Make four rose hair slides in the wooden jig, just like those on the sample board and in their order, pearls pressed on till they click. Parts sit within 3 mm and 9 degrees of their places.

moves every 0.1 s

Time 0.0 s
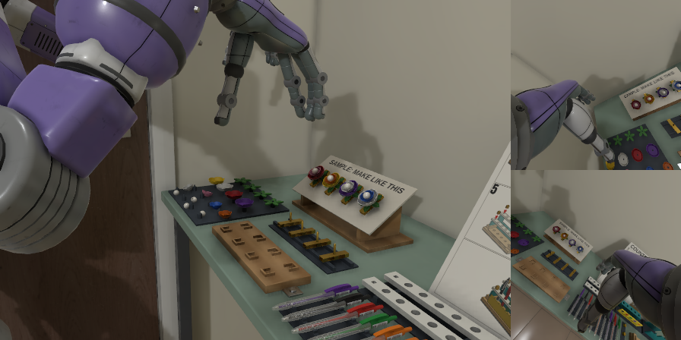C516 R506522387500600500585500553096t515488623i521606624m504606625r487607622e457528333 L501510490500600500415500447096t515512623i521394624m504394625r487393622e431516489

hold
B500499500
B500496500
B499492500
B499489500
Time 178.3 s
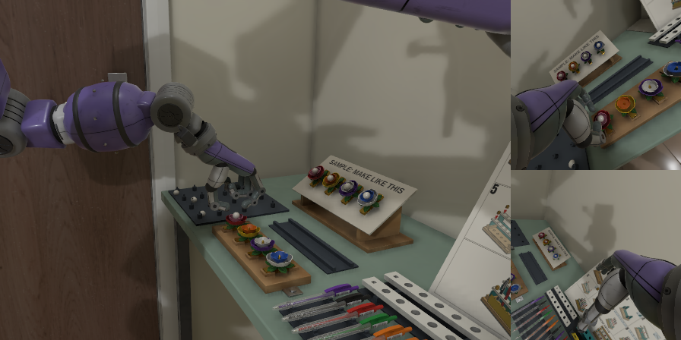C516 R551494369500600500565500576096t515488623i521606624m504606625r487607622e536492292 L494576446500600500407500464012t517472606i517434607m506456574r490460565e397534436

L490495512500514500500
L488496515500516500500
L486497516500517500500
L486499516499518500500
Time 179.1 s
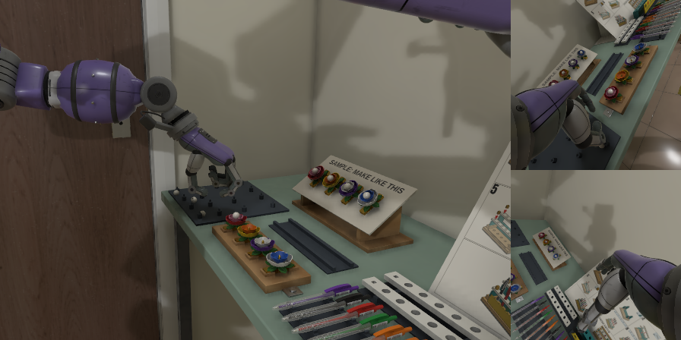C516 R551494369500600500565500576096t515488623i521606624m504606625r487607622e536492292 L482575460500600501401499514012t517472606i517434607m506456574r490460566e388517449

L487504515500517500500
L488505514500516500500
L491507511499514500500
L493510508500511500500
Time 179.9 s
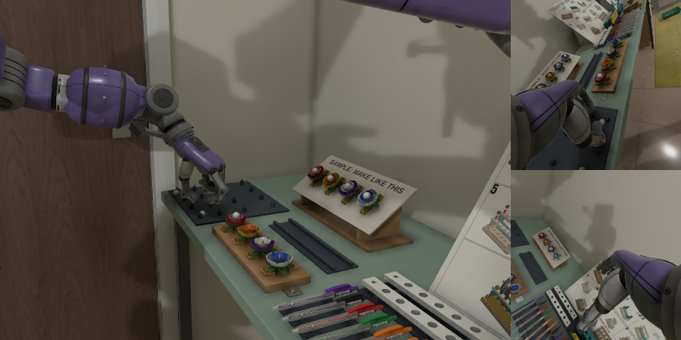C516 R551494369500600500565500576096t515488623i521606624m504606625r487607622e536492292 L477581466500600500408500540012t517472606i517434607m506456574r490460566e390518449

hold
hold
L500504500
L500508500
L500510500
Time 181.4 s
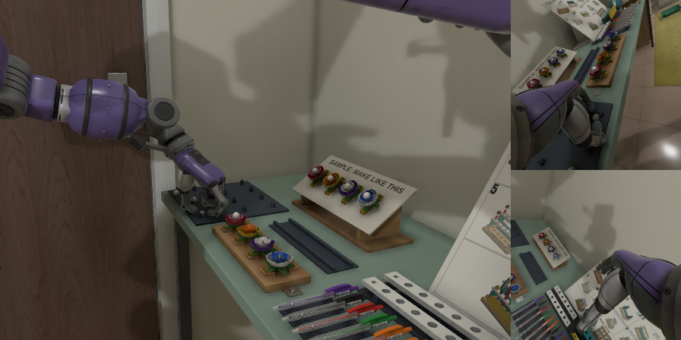C516 R551494369500600500565500576096t515488623i521606624m504606625r487607622e536492292 L477588466500600500408500540010t517471607i518435608m506456574r490460566e392521448

Li500505500
Li500505500
Lt500499500i501505500
Lt500498500i501505500
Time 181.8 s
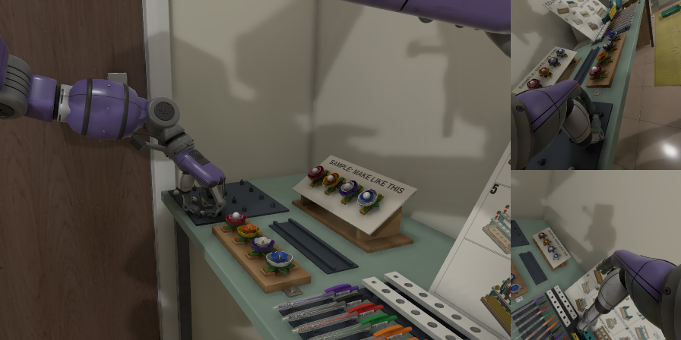C516 R551494369500600500565500576096t515488623i521606624m504606625r487607622e536492292 L477588466500600500408500540003t517467607i518442608m507456574r490460566e392521448

Lt500499500i500501500
Lt500499499i500502499m500500499
L500501500t501498498i501503498m500500497r500500497
Li501503498
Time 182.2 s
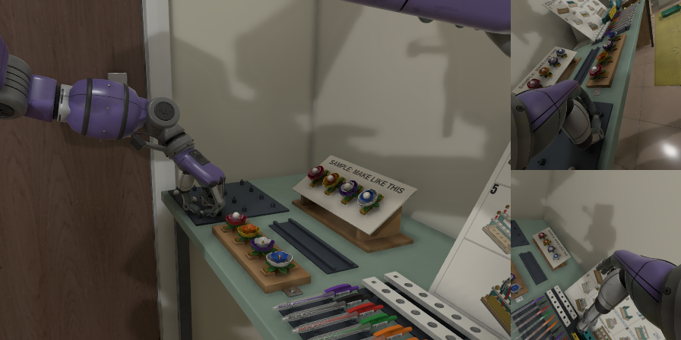C516 R551494369500600500565500576096t515488623i521606624m504606625r487607622e536492292 L477587466500600500408500540002t518466606i519443608m507456572r490459564e392521448

Lt501496498i501505498m500500497r500500497
Lt500496499m500500497r500500497
Lm500500497
Lm500500497r500500497
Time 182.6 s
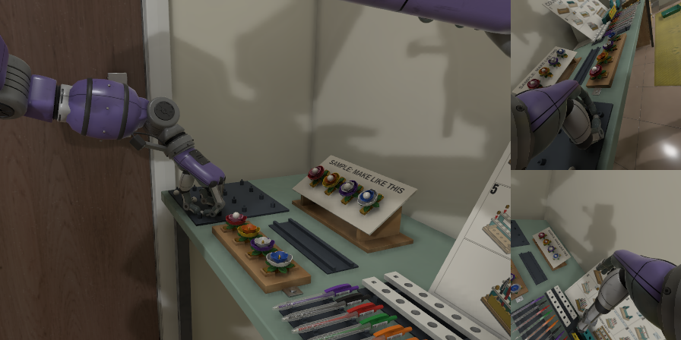C516 R551494369500600500565500576096t515488623i521606624m504606625r487607622e536492292 L477587466500600500408500540001t518466606i519443608m507456569r490459560e392521448

L500499500
L500496500m500500497r500499498
L501489499
L502482497
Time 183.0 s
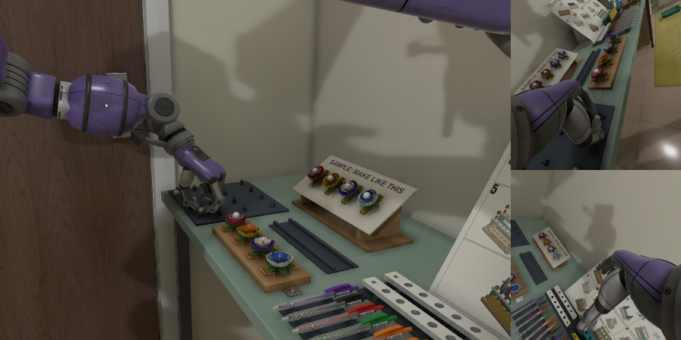C516 R551494369500600500565500576096t515488623i521606624m504606625r487607622e536492292 L477584466500600500408500540001t518466607i519444608m507456565r490459558e392520448

L507478491
L513478483
L519481474
L524487466
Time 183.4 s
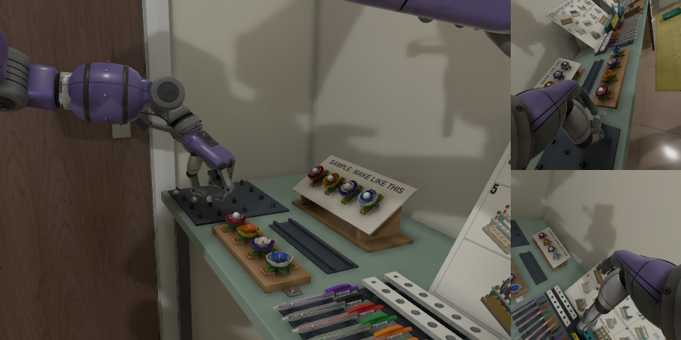C516 R551494369500600500565500576096t515488623i521606624m504606625r487607622e536492292 L483576457500600500408500540001t518466607i519444608m507456565r490458558e392518449

L527493462
L529497461
L528500462
L525501466
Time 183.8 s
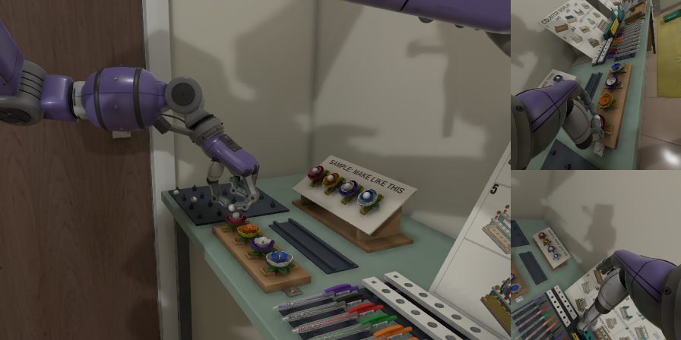C516 R551494369500600500565500576096t515488623i521606624m504606625r487607622e536492292 L495575441500600500408500540001t518466607i519444608m507456565r490458558e400523447

L520502471
L516502478500500500500
L511504485
L506505492
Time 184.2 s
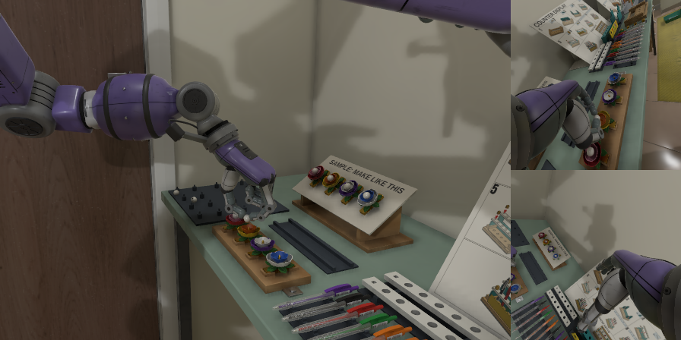C516 R551494369500600500565500576096t515488623i521606624m504606625r487607622e536492292 L501576432500600500408500540001t518466607i519444608m507456565r490458558e406528444

L501505497
L500503500
hold
hold
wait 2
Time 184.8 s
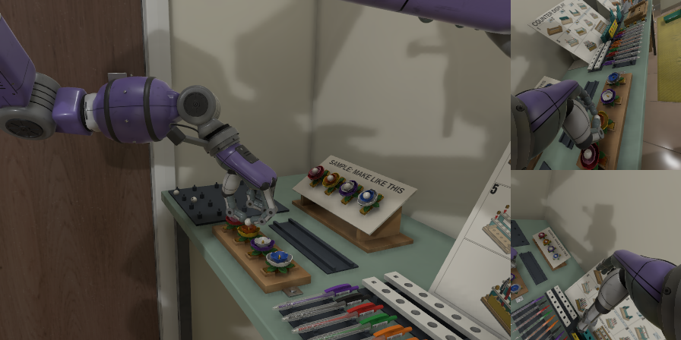C516 R551494369500600500565500576096t515488623i521606624m504606625r487607622e536492292 L501577432500600500408500540001t518466607i519444608m507456565r490458558e407529444

L500501500
L501503500
L501503500
L501503500
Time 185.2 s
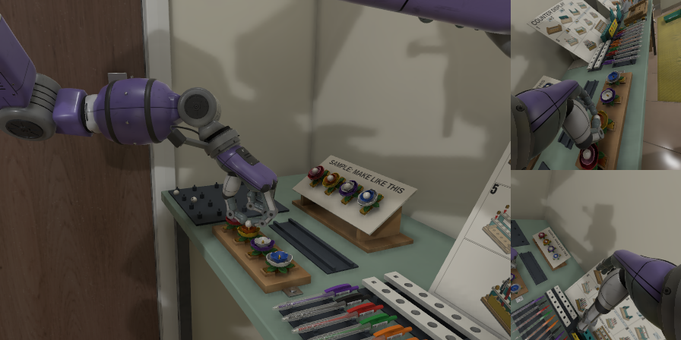C516 R551494369500600500565500576096t515488623i521606624m504606625r487607622e536492292 L502578432500600500408500540001t518466607i519444608m507456565r490458558e407529443

L500503500
L500504500
L500503500
L500502500
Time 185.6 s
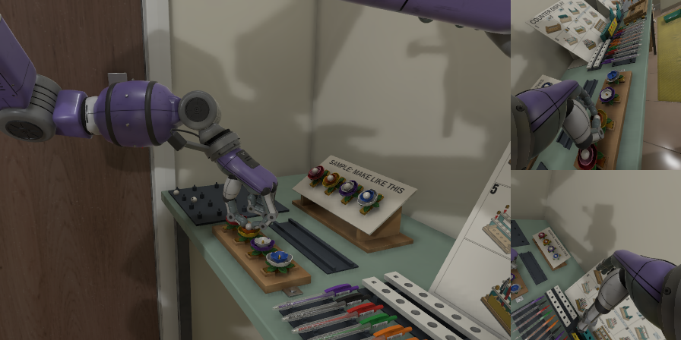C516 R551494369500600500565500576096t515488623i521606624m504606625r487607622e536492292 L502579432500600500408500540001t518466607i519444608m507456565r490458558e407529443

hold
L500501500
hold
hold
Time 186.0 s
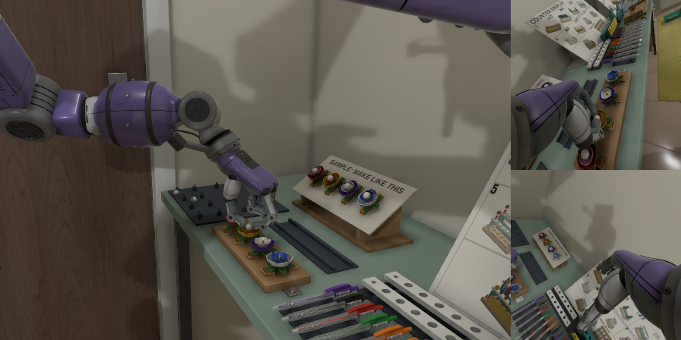C516 R551494369500600500565500576096t515488623i521606624m504606625r487607622e536492292 L502580432500600500408500540001t518466607i519444608m507456565r490458558e407529443

Lt501497498i500503498m500499499r500499499
Lt500499499i500501499m500499500r500499500
Lt500501500i500499500m500501500r500501500
Lt499502500i500499500m500501501r500501501
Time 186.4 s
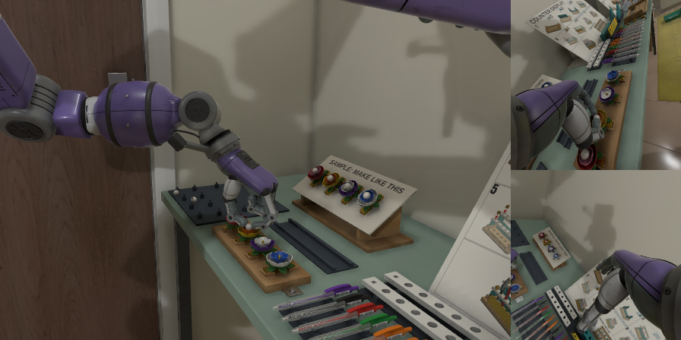C516 R551494369500600500565500576096t515488623i521606624m504606625r487607622e536492292 L502580432500600500408500540002t518467606i519443608m507456565r490458558e407529443

Lt500503500i500498500
Lt500503500i500497500
Lt500505501i500493500m500500501r500500501
Lt500505500i499493500m500500505r500501504
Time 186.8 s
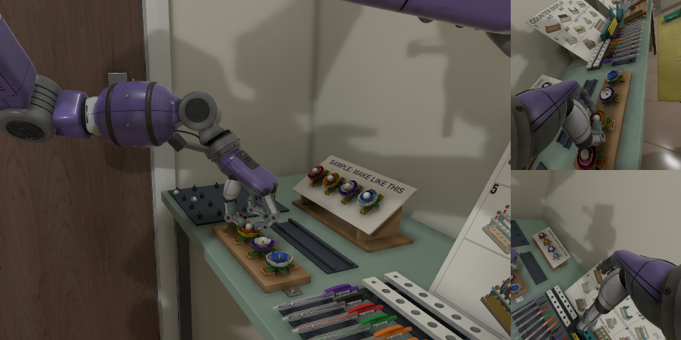C516 R551494369500600500565500576096t515488623i521606624m504606625r487607622e536492292 L502580432500600500408500540008t518471607i519439608m507456566r490459559e407529443

Lm500500506r500501505
Lt500501500m500500506r500501505
Lt500498500r500500504
L499495501m500500502
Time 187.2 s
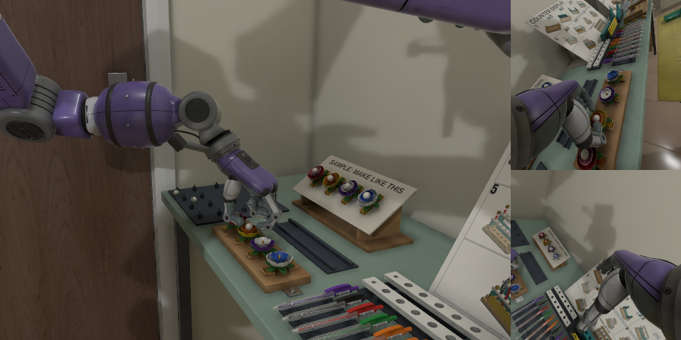C516 R551494369500600500565500576096t515488623i521606624m504606625r487607622e536492292 L502580432500600500408500540012t518473607i518435608m507457573r490460565e407529443

L498490503500499500500
L493489511501495500500
L487491519502491500500m500500501
L480494528503488501500
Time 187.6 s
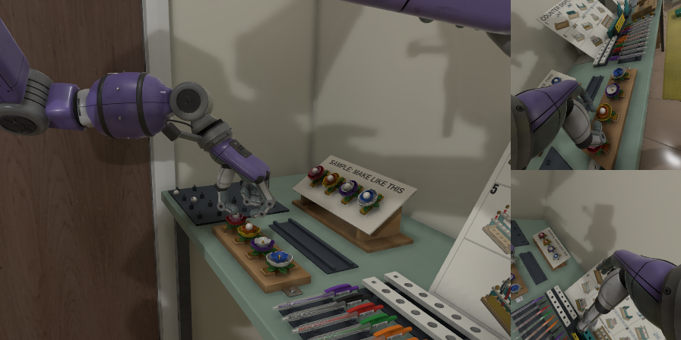C516 R551494369500600500565500576096t515488623i521606624m504606625r487607622e536492292 L498575438500600502405499531011t518472606i518434608m507457574r490460566e403527445

L477496534503485501500
L475499536503484500500
L474500538504483500500
L474500538504483501500
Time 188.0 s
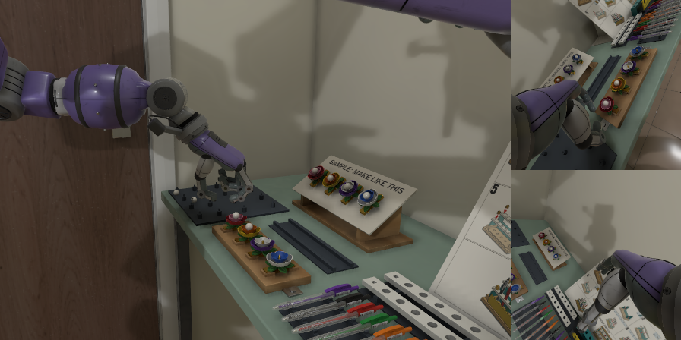C516 R551494369500600500565500576096t515488623i521606624m504606625r487607622e536492292 L487575454498600507400497507011t518472606i518434608m507457574r490460566e392522447

L474500539504482501500
L474500539504482501500
L474500539505483501500
L474500539505483501500
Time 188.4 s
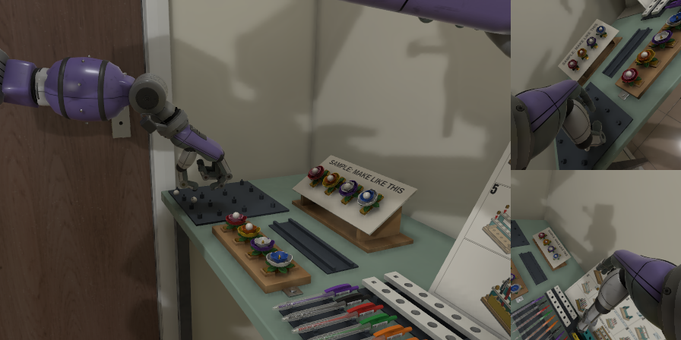C516 R551494369500600500565500576096t515488623i521606624m504606625r487607622e536492292 L476575471494599512402497481011t518472606i518434608m507457574r490460566e383516448

L474501539504483501500
L474501539504483501500
L474501539504482501500
L475503537504483500500
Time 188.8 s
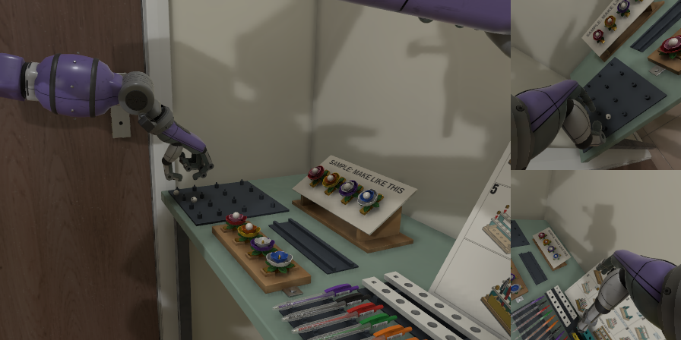C516 R551494369500600500565500576096t515488623i521606624m504606625r487607622e536492292 L464575488490598515410498456011t518472606i518434608m507457574r490460566e378513448

L477506533504485500500
L481509527504488501500
L486511520503491501500
L493512512501494501500
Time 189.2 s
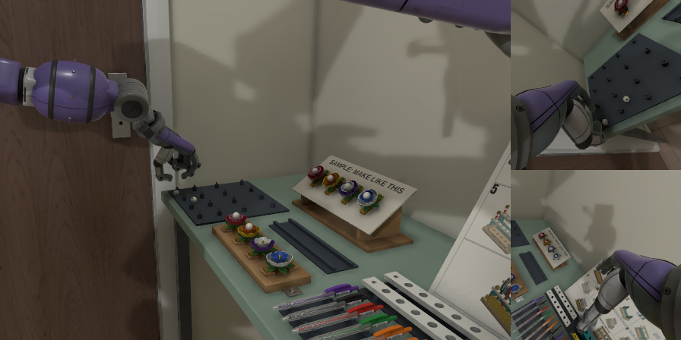C516 R551494369500600500565500576096t515488623i521606624m504606625r487607622e536492292 L457579499487598517419499442011t518472606i518434608m507457574r490460566e377514446

L498510505501497500500
L500506501
hold
hold
L500504499
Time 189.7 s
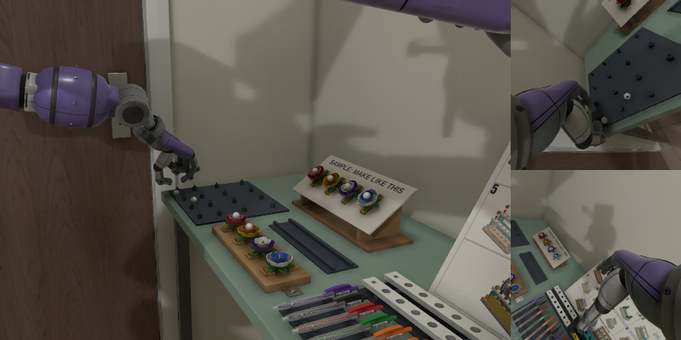C516 R551494369500600500565500576096t515488623i521606624m504606625r487607622e536492292 L457581500487597518420500440011t518472606i518434608m507457574r490460566e378516445

L500507499
L500510500
L501510500
L501510500
